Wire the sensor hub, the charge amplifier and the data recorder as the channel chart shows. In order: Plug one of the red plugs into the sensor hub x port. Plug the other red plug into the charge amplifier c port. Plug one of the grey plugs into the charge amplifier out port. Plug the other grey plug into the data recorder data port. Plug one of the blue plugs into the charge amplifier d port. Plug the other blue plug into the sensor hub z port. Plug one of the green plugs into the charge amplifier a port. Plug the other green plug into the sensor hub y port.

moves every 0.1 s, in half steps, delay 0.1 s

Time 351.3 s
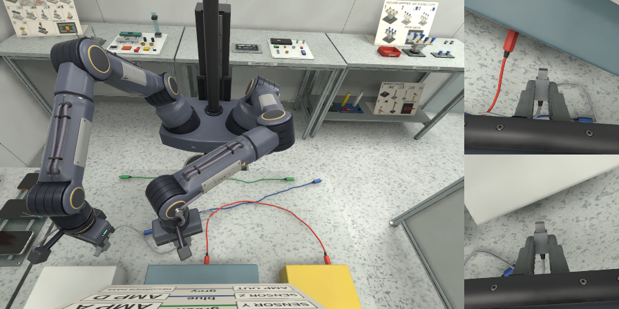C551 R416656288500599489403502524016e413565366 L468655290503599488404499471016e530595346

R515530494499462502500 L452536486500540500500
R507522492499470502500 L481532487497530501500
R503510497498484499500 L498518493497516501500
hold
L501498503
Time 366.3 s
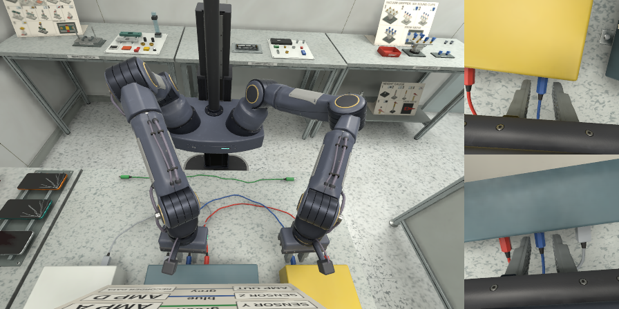C551 R474659282498598479400500505029e441571358 L549659283502598479400500491029e583593365

R427470579500546500500 L510470582500454500500e523454550
R416486586500550500500 L513484587500452500500e521454551
R412496586500550500500 L513494587500452500500e517456550
R409500587500548500500 L515498587502450501500e512456551
R411500588500548500500 L513498587502452501500e507458549
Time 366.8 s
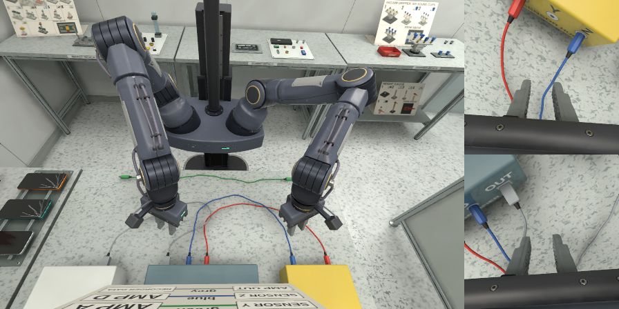C551 R455654302490598481411500545029e435556373 L552654304510598481412499452029e588581377

R411498588502548501500 L513498585500452500500e502458549
R411498588502548501500 L513498587500452500500e500458551
R411498588502548501500 L515498587500452500500e495458551
R413500589500548500500 L513498585502452501500e493458551
R413498589500548500500 L513498587502452501500e489458551
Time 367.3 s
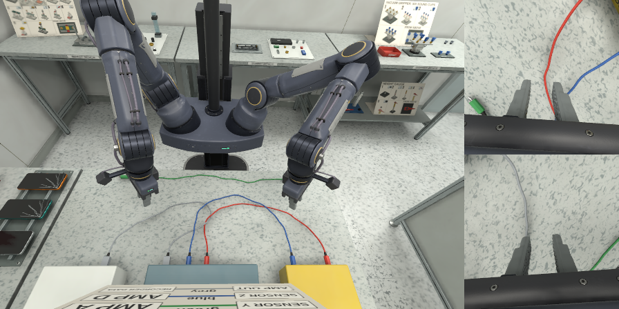C551 R432654324484598487438500578029e427546388 L556654325516598487441499420029e589569391

R414500587502548501500 L513500587500452500500e484460554
R411500588502550501500 L513502591500450500500e479458556
R417506584500548500500 L512506589500452500500e478462554
R422516579500548500500 L512514589502452501500
R440522564502544501500 L510522577502456501500
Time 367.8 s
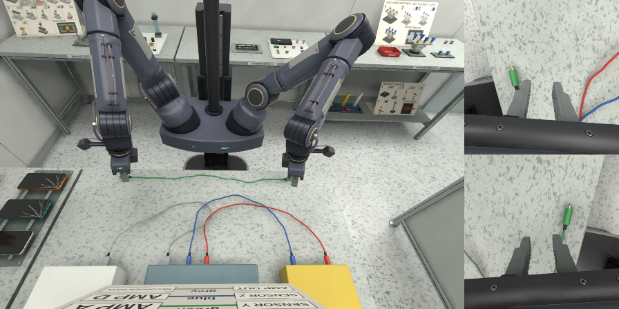C551 R411655346480598495476500597029e417541403 L560655347520598495480499402029e584558406

R461520542501536503500 L507520553500464500500
R477514524501524503500 L506514532500476500500
L502504513
R499500504500502500500
hold
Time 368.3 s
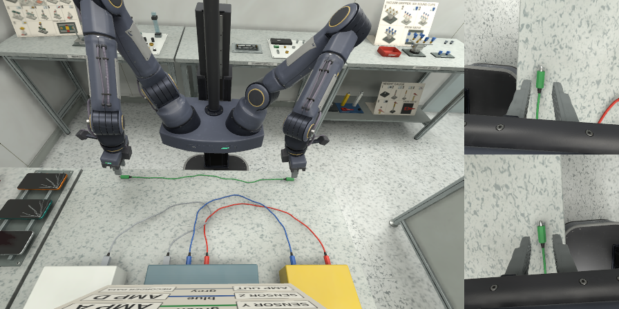C551 R404659354479598500498499600029e415541405 L561659357521598500502499400029e581554411

hold
R500514500 L499514502
R502532501498500499500 L499532502
R501548503 L499548502502498501500
R501554503 L501554504e533540458
R499546502 L499546502
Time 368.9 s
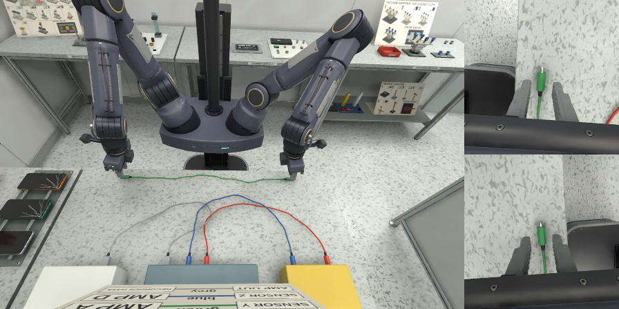C551 R404664354479598500498500600029e418543399 L561665357521598501502500400029e584558406

R501532503 L499532502
R499514502 L499514502
R499504502
hold
R499498502500500500471 L499500502500500500471
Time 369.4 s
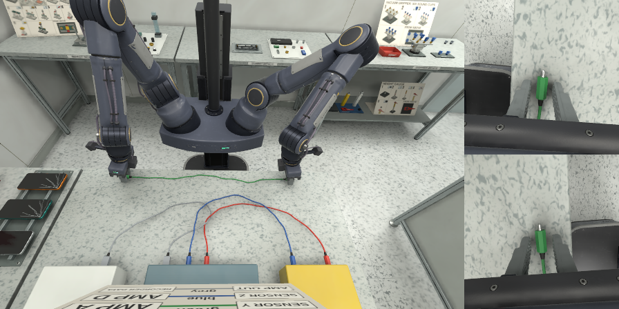C551 R404672354479598499498500600029e421545391 L561672357521598501503500400029e588563401

hold
hold
R499500502
L499498502
hold
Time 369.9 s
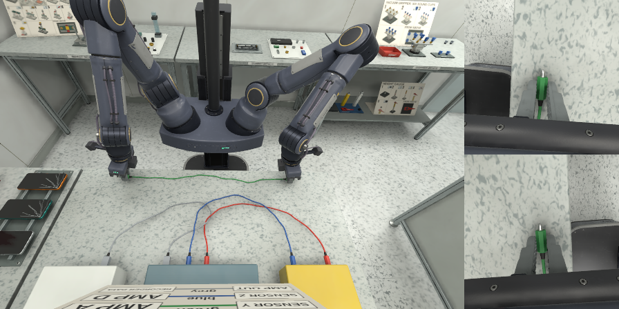C551 R404672354479598500498500600013e421545391 L561672357520598501503500400013e588563401

hold
hold
R503480499500492500500 L501478498500508500500
R508456494500482500500 L501456492500518500500
R527426484498470499500 L499430477498530499500
R547414474500464500500 L499422460500536500500e481474532
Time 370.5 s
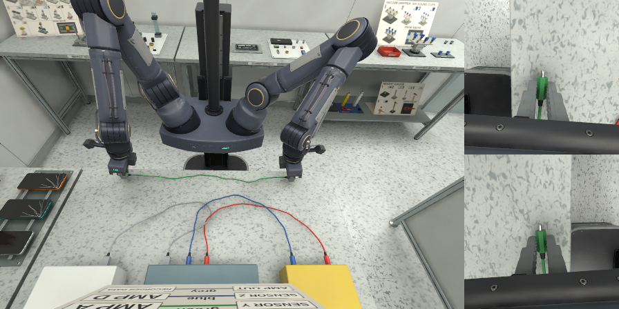C551 R405666353479598498490500600013e419543396 L561666356520598499494500400013e586560404

R576434456500462500500 L501436441500538500500e497496508
R600464441500460500500 L500460430500540500500e515518482
R613490435500460500500 L501484429500540500500
R617496434501460498500 L500494430500540500500
R617500436501460498500 L501498435498540499500
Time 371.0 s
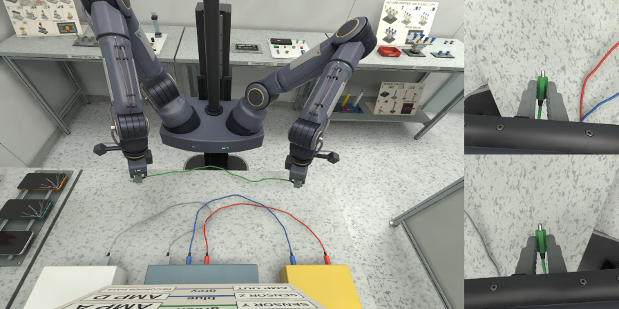C551 R428654340481598491457500590013e422541400 L561655340519598493461501408013e586560404

R617500436500460500500 L498500436498540499500
R617500436498460499500 L498498436498540499500e517538462
R615500435499460497500 L498498436500540500500e517542462
R615500435499460497500 L500498437500538500500e513540462
R615498434499460497500 L499498434498540499500e509538461
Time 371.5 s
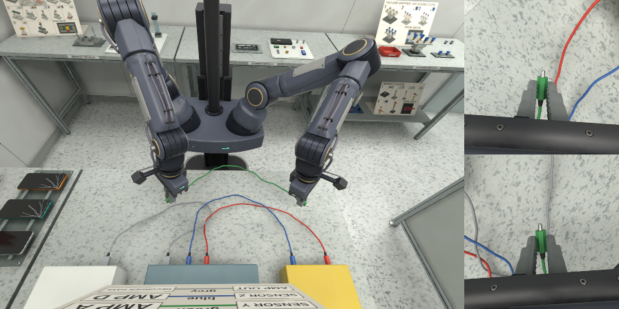C551 R458655322486598485428500569013e436547386 L561655323515598486431500428013e591569395

R614498437500460500500 L498498436498540499500e508536463
R615498435500460500500 L496498437498540499500e505538460
R617500436498460499500 L498498436500540500500
R617500436499460497500 L498498436500540500500
R614498437499460497500 L498498436498538499500
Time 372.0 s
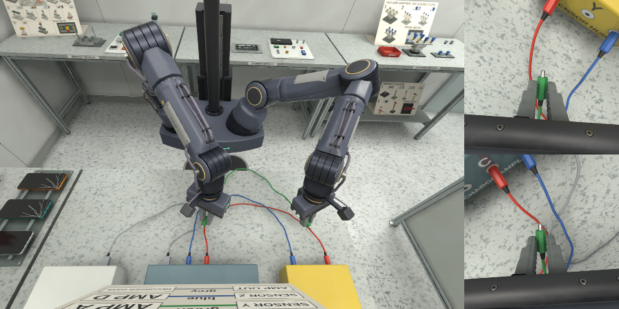C551 R488655305492598481408500540013e450558373 L561655306509598482410500457013e592579385

R610502438498460499500 L496502437498538499500
R591516442498460499500 L497516442498540499500e497548459
R570530450498462499500 L496528450500540500500e498552461
R536534463499468497500 L499532466498532499500e499542472
R515530480499474497500 L496528480498524499500e499532483
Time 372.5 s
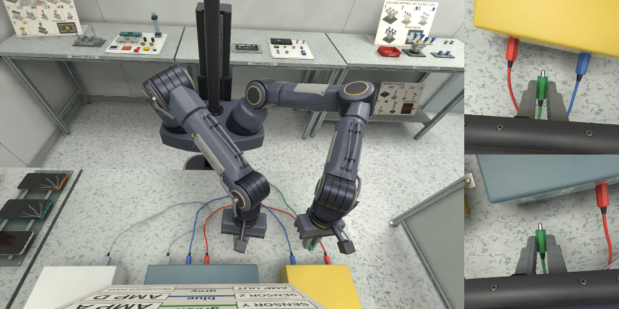C551 R511659291498598480400500507013e463576361 L561659291502598480401500489013e591589375

R501516492 L498516493498514499500
hold
R497498501500500500500 L499498502
hold
hold
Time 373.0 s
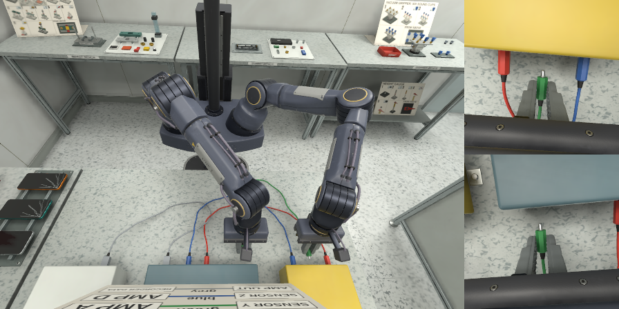C551 R512662289501598480400501498013e464581359 L561663289500598479400500498013e591593373

R496500492499500502500 L498496493
R494498485 L497496484
R494500481 L496498480
R496498480 L498498480
R500498481 L498496480
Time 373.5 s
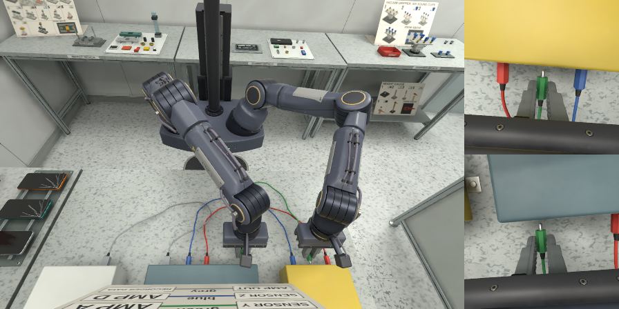C551 R512662285500598480400500498013e464584357 L560663286500598479400500498013e590594371

R500496481 L500496481
R498498480 L496498480
R498500476 L497498478
L498498480
L497498484
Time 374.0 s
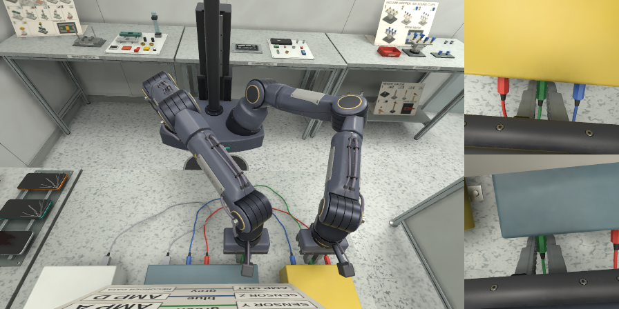C551 R512662282500598481400499498013e466590355 L561663282501598481400500498013e587596367

R499500497 L496498499
R497500503 L497498503
R496500505 L496498505
R496500505
hold
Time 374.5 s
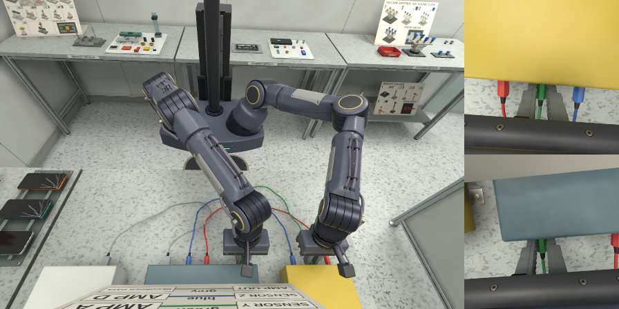C551 R512662281500598479400500498013e466589355 L561663282501598479400500498013e587596367

hold
R497500503500500500517 L497496503500500500517
hold
hold
hold
hold
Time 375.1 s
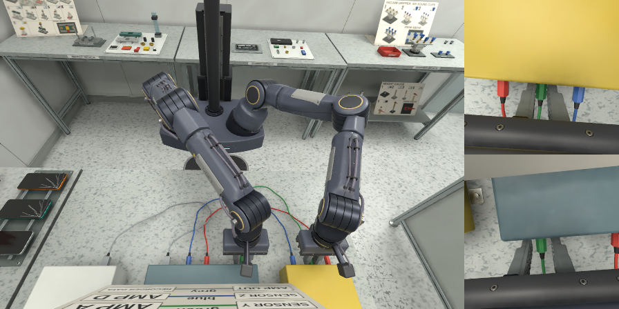C551 R512662281500598479400500498030e465588355 L561662282501598479400500498022e587596367

hold
R498488506 L499490504
R499472508 L497474508
R495448521 L499450523e509480518
R490428541 L505428542
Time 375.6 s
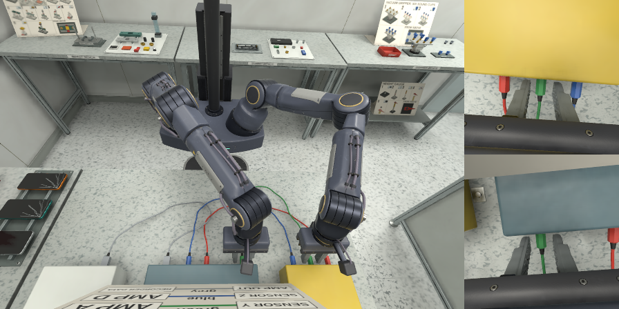C551 R512659282500598479400500498030e465587356 L560659283501598479400500498030e587594368

R482420566500500500540 L512420565500500500540
R476426585500500500540e454408548 L516426584500500500540
R472438588500500500540 L518438591500500500540
R477452579502500501540 L517452582502500501540
R481462563502500501540 L512462563502500501540e515470556
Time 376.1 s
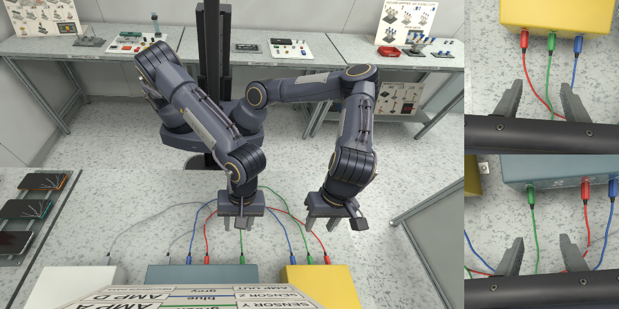C551 R507642300500598479400500498055e456566367 L564642301501598479400500498058e593581384

R485474544502500501540 L509474543502500501540
R490486524500500500540 L502486524500500500531
R496494511 L499494510
L499498504
hold
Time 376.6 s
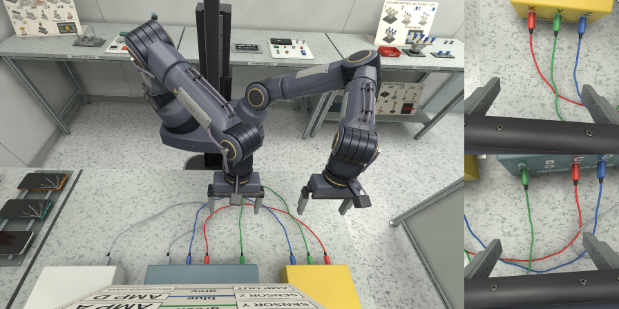C551 R505637308500598479400500498110e451558373 L566638309501598479400500498110e595576393

hold
hold
hold
hold
hold
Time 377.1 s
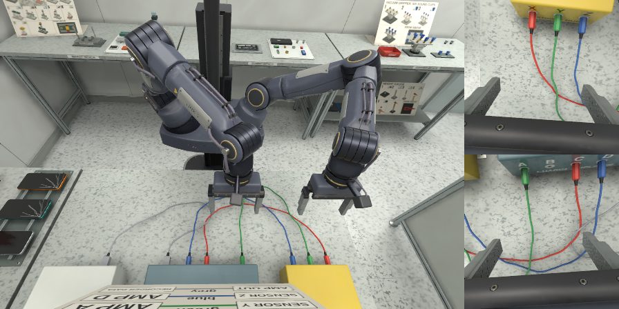C551 R505637308500598479400500498110e452558373 L566638309501598479400500498110e595576393

hold
hold
hold
hold
hold
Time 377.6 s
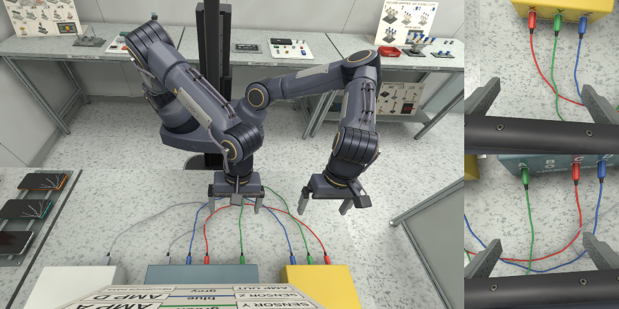C551 R505637308500598479400500498110e452558373 L566638309501598479400500498110e595576393

done
